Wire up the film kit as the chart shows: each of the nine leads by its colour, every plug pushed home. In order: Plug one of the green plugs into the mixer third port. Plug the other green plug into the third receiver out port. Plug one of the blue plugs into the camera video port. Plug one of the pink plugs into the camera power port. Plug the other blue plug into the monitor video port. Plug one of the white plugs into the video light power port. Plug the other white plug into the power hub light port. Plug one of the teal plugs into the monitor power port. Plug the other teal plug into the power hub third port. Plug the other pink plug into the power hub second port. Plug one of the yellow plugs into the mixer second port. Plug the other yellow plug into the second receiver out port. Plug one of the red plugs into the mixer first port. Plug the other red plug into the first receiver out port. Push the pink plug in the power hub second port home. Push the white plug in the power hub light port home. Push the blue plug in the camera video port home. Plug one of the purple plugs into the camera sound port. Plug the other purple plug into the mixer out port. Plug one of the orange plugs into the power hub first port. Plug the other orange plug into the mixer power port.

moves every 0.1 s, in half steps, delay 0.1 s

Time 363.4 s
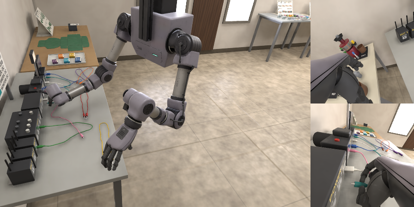C535 R336719549460592501501499600001t515534608i522554609m505545562r488543556l472540551e427663559 L471661391500600500572500569096t515512623i526394624m505394625r484394622l460398603e529663454

R487498494500496500500
R488498495500496500500
R488498495500496500500
R491500496500496500500
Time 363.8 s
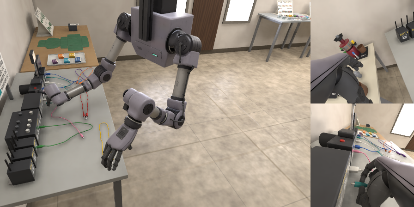C535 R334719547460592500498499600001t515534608i522554609m505545562r488543556l472540551e425662558 L471661391500600500572500569096t515512623i526394624m505394625r484394622l460398603e529663454

R494500497500496500500
hold
hold
hold
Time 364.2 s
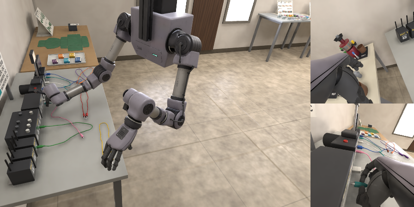C535 R332719547460592499495499600001t515534608i522554609m505545562r488543556l472540551e425662557 L471661391500600500572500569096t515512623i526394624m505394625r484394622l460398603e529663454

hold
R498502501
hold
R498500501
hold
R497498499
hold
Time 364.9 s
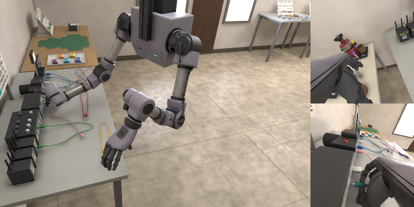C535 R332719547460592499495499600001t515534608i522554609m505545562r488543556l472540551e424662557 L471661391500600500572500569096t515512623i526394624m505394625r484394622l460398603e529663454

hold
R499500498
R496500498
hold
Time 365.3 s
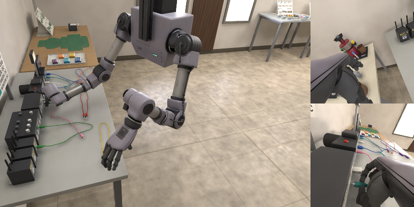C535 R331719547460592499495499600001t515534608i522554609m505545562r488543556l472540551e424661557 L471661391500600500572500569096t515512623i526394624m505394625r484394622l460398603e529663454

R495500499
hold
R496500498
R496498498
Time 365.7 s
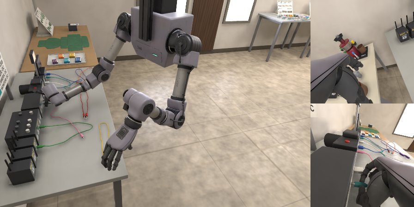C535 R331719546460592499495499600001t515534608i522554609m505545562r488543556l472540551e423661556 L471661391500600500572500569096t515512623i526394624m505394625r484394622l460398603e529663454

R494498497
Rt503512494i499491495
R494498497t503514493i499489494
R499500498t504516491i499486492
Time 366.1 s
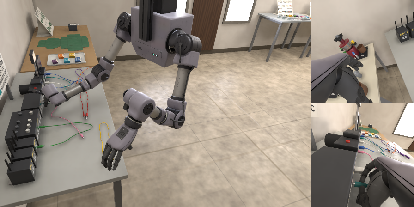C535 R330719546460592499495499600000t515534608i522554609m505545562r488543556l472540551e422660556 L471661391500600500572500569096t515512623i526394624m505394625r484394622l460398603e529663454

Rt504517490i499486491
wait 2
Rt505516491
hold
Rt504515492i499487493r500500499l500500499
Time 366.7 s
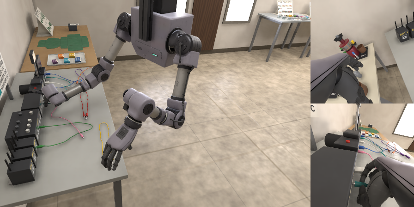C535 R330719546460592499495499600000t515535608i522554609m505545562r488543556l472540551e423661556 L471661391500600500572500569096t515512623i526394624m505394625r484394622l460398603e529663454

R497498499t504513493i499489494
Rt504515492i499487493
R496496498t505516491i499485491
R494496497t505518489i499484489
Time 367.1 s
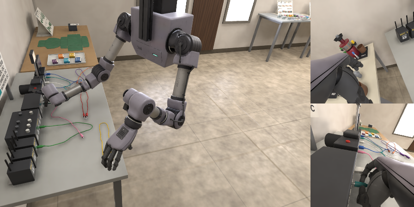C535 R330719546460592499495499600000t515535608i522555610m505545562r488543555l472540550e423660556 L471661391500600500572500569096t515512623i526394624m505394625r484394622l460398603e529663454

Rt505519489i499483489
hold
hold
R494496497
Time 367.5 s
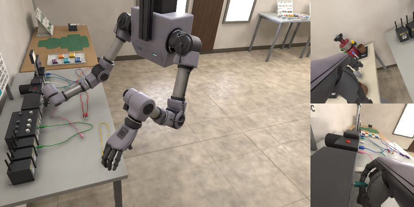C535 R330719546460592499495499600000t515535608i522554610m505545562r488543555l472540550e422660555 L471661391500600500572500569096t515512623i526394624m505394625r484394622l460398603e529663454

R492496498
R491494496
R490496494
hold
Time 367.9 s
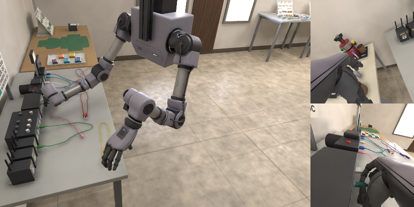C535 R330719546461592499495499600000t514536608i522555610m505545562r488543555l472540550e422660555 L471661391500600500572500569096t515512623i526394624m505394625r484394622l460398603e529663454

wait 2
R491496496
R490494494
R489494493
hold
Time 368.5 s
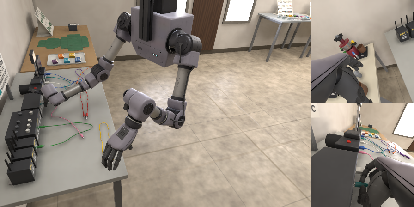C535 R329719546461592499495499600000t514536608i522555610m505545562r488543555l472540550e421660555 L471661391500600500572500569096t515512623i526394624m505394625r484394622l460398603e529663454

hold
R487494494
R486494492
R485492490
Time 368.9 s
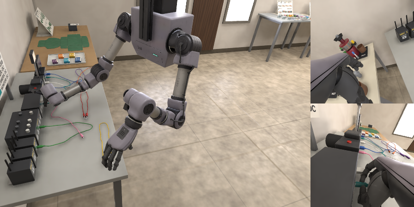C535 R329718546461592499495499600000t513536608i522555610m505545562r488543555l472540550e421659554 L471661391500600500572500569096t515512623i526394624m505394625r484394622l460398603e529663454

R486492492
hold
hold
Rt508518488r500500501
hold
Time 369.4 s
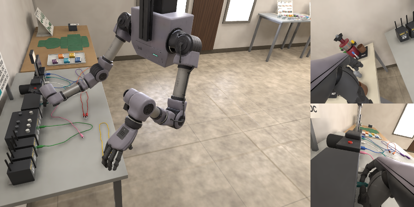C535 R328718545461592499495499600000t513536608i522555610m505545562r488543555l472540550e420659554 L471661391500600500572500569096t515512623i526394624m505394625r484394622l460398603e529663454

hold
R491494493
R494496497
R497498499
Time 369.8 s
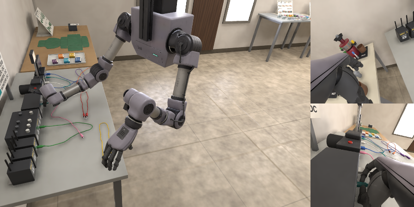C535 R328718545461592499495499600000t514536608i522555610m505545562r488543556l472540550e421659554 L471661391500600500572500569096t515512623i526394624m505394625r484394622l460398603e529663454

R498498501
R501500502
R504500502
R504500502t506517490i499484490
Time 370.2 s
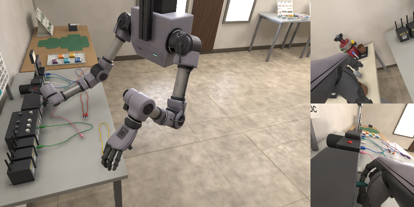C535 R329718545460592499495499600000t515535608i522555610m505545562r488543556l472540550e421659555 L471661391500600500572500569096t515512623i526394624m505394625r484394622l460398603e529663454

Rt506515491i499486491r500500499
Rt506516490i499485490
Rt506518489i499483489
Rt506519488i499483488
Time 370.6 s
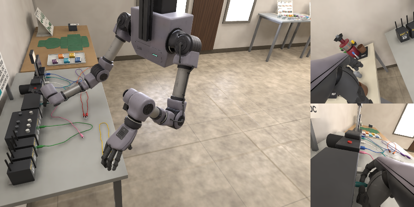C535 R329718546460592499495499600000t516535608i522555610m505545562r488543555l472540550e422660555 L471661391500600500572500569096t515512623i526394624m505394625r484394622l460398603e529663454

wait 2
Rt503510495i499491495
Rt500499500i500499500
Ri500501500
hold
R503502501t500500499i500501499
Rt500499500i500501500
Rt500496500i500505500m500500501r500500501
Rt500493501i501509500m500499505r500498505l500499504
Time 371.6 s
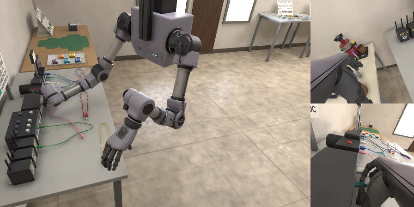C535 R329718546460592499495499600004t515532609i522557610m505545562r488543555l472540550e422660555 L470661391500600500572500569096t515512623i526394624m505394625r484394622l460398603e529663454

Rt500495499i501510499m500499506r500499505
Rt500499500i501509500m500500506r500499505l500499504
Rt500502499m500500506r500499506l500499505
Rt500503500m500500505
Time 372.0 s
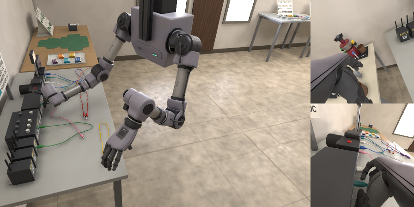C535 R329719545460592499495499600012t515527609i522564608m505544569r488541561l473539555e422660555 L471661391500600500572500569096t515512623i526394624m505394625r484394622l460398603e529663454

Rm500499504r500499504l500499504
Rt500501500
Ri500503502
Ri500502502
R498500504
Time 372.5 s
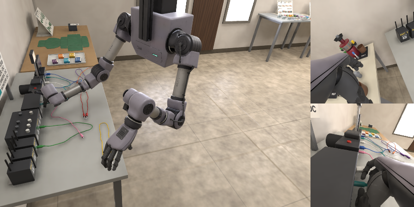C535 R330719545460592499495499600010t515529608i523565609m505543574r489540566l473538559e422660555 L471661391500600500572500569096t515512623i526394624m505394625r484394622l460398603e529663454

hold
Ri500501501
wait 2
R499488503502502499500t500497500i500504501
R505474504501502497500i500505501
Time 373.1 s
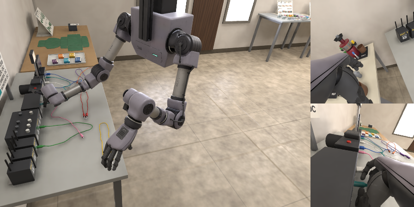C535 R330718546460592499495499600009t515529608i522564610m505543574r489540566l473538559e422660555 L471661391500600500572500569096t515512623i526394624m505394625r484394622l460398603e529663454

R508458505500500496500
R514450504500494496500i500499499
R521446497497484499500
R529448490497476502500
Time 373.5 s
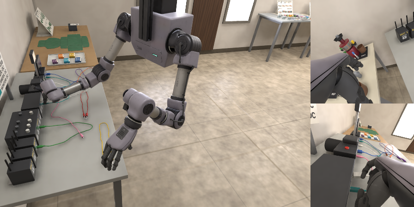C535 R332709546462593498493499600014t515527608i523568610m505543574r489540566l473538559e425663560 L470661391500600500572500569096t515512623i526394624m505394625r484394622l460398603e529663454

R538458485498470501500
R541464478499468498500
R541476476502468496500
R539488475506470494500
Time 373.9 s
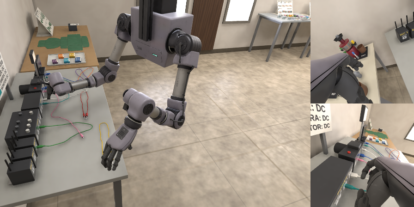C535 R340700542464593489471500596013t515526608i523567610m505543574r489540566l473538559e435668566 L471661391500600500572500569096t515512623i526394624m505394625r484394622l460398603e529663454

R537496476508472490500
R533500478510472489500
R532500479508470490500
R532500479506470490500
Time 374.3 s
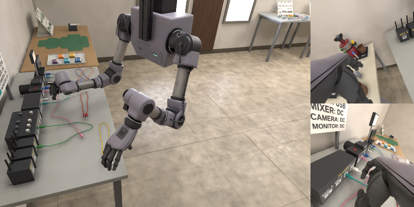C535 R348699537473596488450497587013t515526608i523567610m505543574r489540566l473538559e442670565 L471661391500600500572500569096t515512623i526394624m505394625r484394622l460398603e529663454

R530500480506470490500
R529500478506470490500
R530500480504470491500
R528500481502468492500
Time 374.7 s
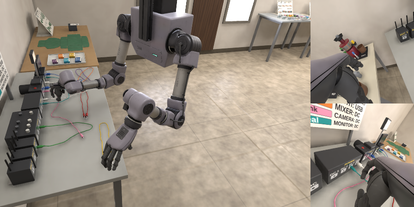C535 R356699533483598487432498573013t515526608i523567610m505543574r489540566l473538559e448671565 L470661391500600500572500569096t515512623i526394624m505394625r484394622l460398603e529663454

R528502484500468493500
R528502484500468493500
R525504483499468494500
R522506482499468494500
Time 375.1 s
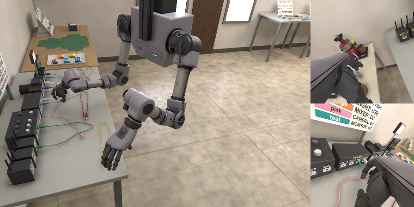C535 R362699529492599485416501554013t515526608i523567610m505543574r489540566l473538559e453672567 L471661391500600500572500569096t515512623i526394624m505394625r484394622l460398603e529663454

R520506483497470495500
R523506484495468496500
R523508484494468497500
R521508485494468497500
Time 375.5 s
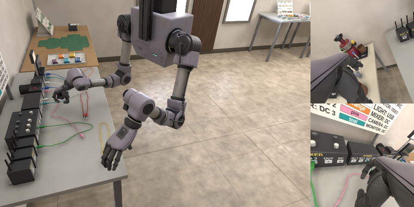C535 R367701525499598482406505533013t515526608i523567610m505543574r489540566l473538559e457673571 L471661391500600500572500569096t515512623i526394624m505394625r484394622l460398603e529663454

R521508488492470498500
R520510491490470499500
R519510489487470501500
R516512488484470500500
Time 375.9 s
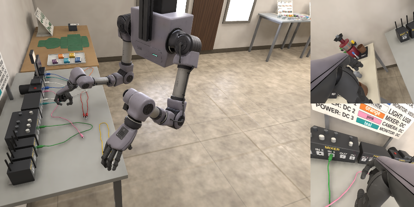C535 R372703522505597477401508510013t515526608i523567610m505543574r489540566l473538559e460673578 L471661391500600500572500569096t515512623i526394624m505394625r484394622l460398603e529663454

R516512491487474501500
R512510493488480503500
R509508495489484502500
R505506497491490501500
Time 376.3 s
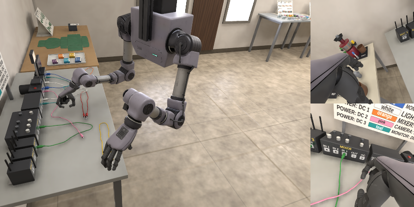C535 R375705520509595469401506491013t515526608i523567610m505543574r489540566l473538559e460672585 L471661391500600500572500569096t515512623i526394624m505394625r484394622l460398603e529663454

R503502498
hold
hold
R498500501500498500500
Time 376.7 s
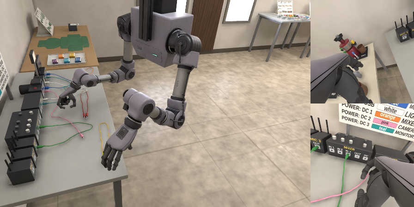C535 R376705519510594466401506488013t515526608i523567610m505543574r489540566l473538559e461672587 L471661391500600500572500569096t515512623i526394624m505394625r484394622l460398603e529663454

hold
hold
B500500501
B498504510
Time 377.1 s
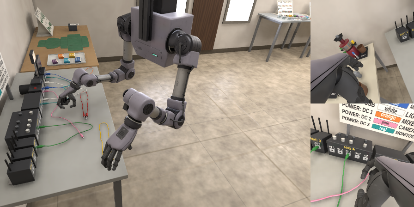C535 R376705519510594466401506487013t515526608i523567610m505543574r489540566l473538559e460672587 L471661391500600500572500569096t515512623i526394624m505394625r484394622l460398603e530663454

B495510526
R505502497 B491515544
B488519557
B487521561
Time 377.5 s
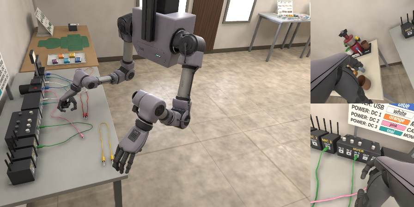C535 R383705505513594467403506477013t515526608i523567610m505543574r489540566l473538559e462672579 L490661386500600500566500575096t515512623i526394624m505394625r484394622l460398603e546663455

B487521560
B489518552
B492513537
B496507519
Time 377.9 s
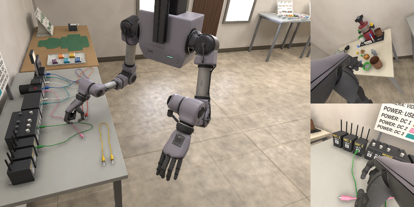C535 R401706482519594470408506461013t515526608i523567610m505543574r489540566l473538559e465672569 L526661383500600500552500585096t515512623i526394624m505394625r484394622l460398603e568663460

hold
hold
hold
hold
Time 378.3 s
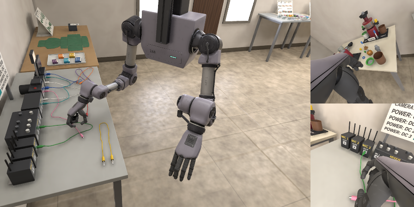C535 R402705480519594470409506460013t515526608i523567610m505543574r489540566l473538559e465672569 L529661383500600500551500586096t515512623i526394624m505394625r484394622l460398603e568663460

hold
hold
R500506500
R501516502
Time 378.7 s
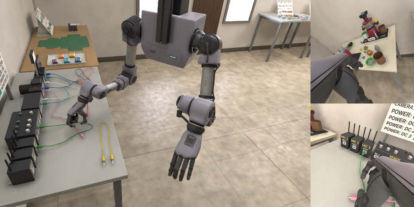C535 R402706480519594470409506460013t515526608i523567610m505543574r489540566l473538559e465672569 L529661383500600500551500586096t515512623i526394624m505394625r484394622l460398603e568663460

R501526502
R501532502
R502536503
R503538505
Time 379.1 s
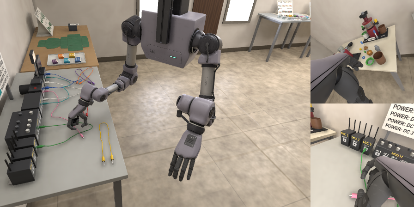C535 R403712480519594470409506460013t515526608i523567610m505543574r489540566l473538559e466672569 L529661383500600500550500586096t515512623i526394624m505394625r484394622l460398603e568663460

R503536505
R503532505
R500522504501500502500
R499516503
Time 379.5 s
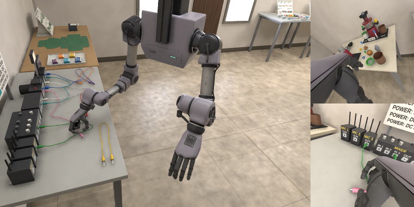C535 R403719482519594471409506460013t515526608i523567610m505543574r489540566l473538559e468672570 L529661383500600500550500586096t515512623i526394624m505394625r484394622l460398603e568663460

R498508501
hold
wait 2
R502502499
R502506499
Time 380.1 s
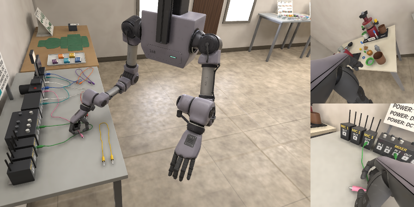C535 R403720482519594471409506460013t515526608i523567610m505543574r489540566l473538559e468672570 L529661383500600500550500586096t515512623i526394624m505394625r484394622l460398603e568663460

R503510498
R503510498
R503510501
R503512501
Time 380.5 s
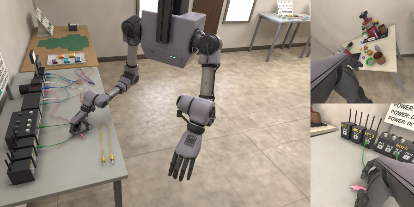C535 R404722481519594471409506460013t515526608i523567610m505543574r489540566l473538559e469672569 L529661383500600500550500586096t515512623i526394624m505394625r484394622l460398603e568663460

R503512501
R502508499
R499506498
hold
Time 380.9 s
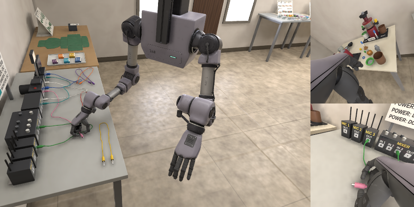C535 R404725481519594471409506460013t515526608i523567610m505543574r489540566l473538559e469672569 L529661383500600500550500586096t515512623i526394624m505394625r484394622l460398603e568663460

R500504500
hold
R501504502
R500504500
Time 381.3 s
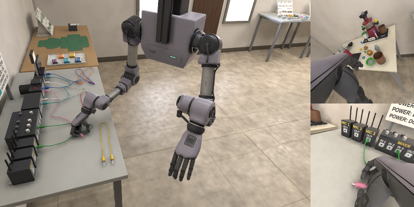C535 R404725481519594471409506460013t515526608i523567610m505543574r489540566l473538559e469672569 L529661383500600500550500586096t515512623i526394624m505394625r484394622l460398603e568663460

R499504498
R499502498
R499502498
R500504500
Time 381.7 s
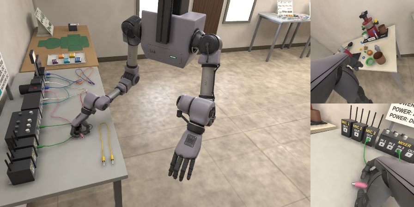C535 R404726481519594471409506460013t515526608i523567610m505543574r489540566l473538559e469672568 L529661383500600500550500586096t515512623i526394624m505394625r484394622l460398603e568663460

hold
R501504502
hold
R500504500
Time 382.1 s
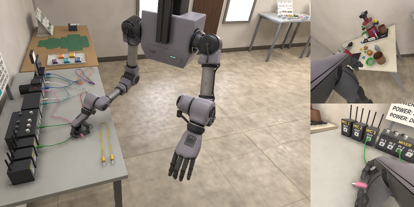C535 R404727481519594471409506460013t515526608i523567610m505543574r489540566l473538559e469672568 L529661383500600500550500586096t515512623i526394624m505394625r484394622l460398603e568663460

R497504499
R497504499
R500506500
R500500500
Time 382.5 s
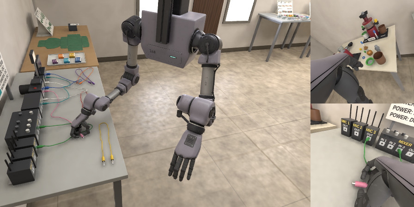C535 R404727481519594471409506460013t516526608i523566609m505543574r489540566l473538559e469672568 L529661383500600500550500586096t515512623i526394624m505394625r484394622l460398603e568663460

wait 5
R501500502t500502500i500498500
Rt500505500i500495500
R500502500
Ri500495500
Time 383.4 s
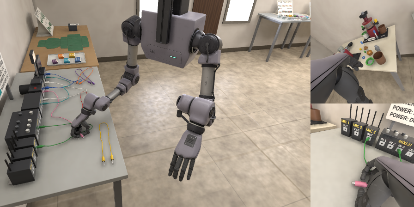C535 R404727481519594471409506460007t516530608i522562609m505543574r489540566l473538559e469672568 L529661383500600500550500586096t515512623i526394624m505394625r484394622l460398603e568663460

R500502500i500495500
Rt500501500i500495500
Rt500502500i500495500
R500504500t500503500i500495500
